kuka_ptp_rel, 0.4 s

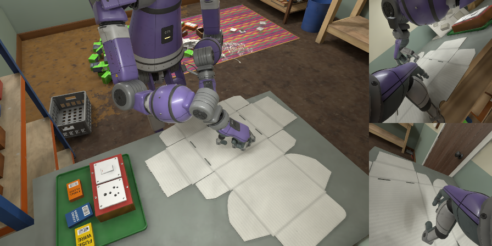R joints 45 12 -27 92 37 -76 -20, 508 -30 47, 0 0 -100, 64 77 0, 29, tips 16 17 107, 16 78 107, 6 44 74, -10 40 66. L joints 7 17 -42 130 -11 -68 22, 316 -4 20, 15 -7 -99, -90 41 -16, 72, tips 15 12 123, 15 -105 124, 6 -44 74, -10 -41 66. Torso joints 499. Base. Camera 820 -409 677, -58 35 -74, 54 84 -3

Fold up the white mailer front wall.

R: GRIP(28.4)
L: PTP_REL {A1 3.53, A2 -1.00, A3 1.20, A4 -2.63, A5 2.88, A6 -0.44, A7 -0.95}
